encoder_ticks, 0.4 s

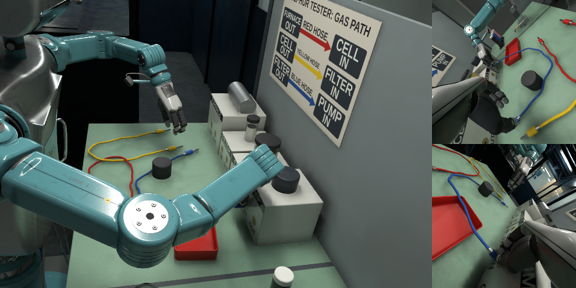R joints 86 33 -70 72 103 -66 -63, 616 -129 65, 17 5 -98, -1 100 5, 0, tips 13 39 122, 20 51 124, 5 53 124. L joints 87 63 -71 127 78 -61 -2, 473 183 108, 16 8 -98, -46 89 0, 33, tips 15 -23 124, 21 -71 126, 4 -71 125. Torso joints 205. Base. Camera 324 -806 656, 25 82 -51, 97 -22 11
3025,2425,1255,2867,3217,1293,1327,0,13,39,122,20,51,124,5,53,124,3033,2766,1240,3491,2934,1356,2023,33,15,-23,124,21,-71,126,4,-71,125,205,0,0,2048

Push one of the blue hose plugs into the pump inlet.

3021,2420,1253,2856,3215,1295,1319,19,15,27,124,21,66,125,4,63,125,3033,2765,1240,3489,2936,1355,2022,34,15,-23,124,21,-71,126,4,-71,125,205,0,0,2048
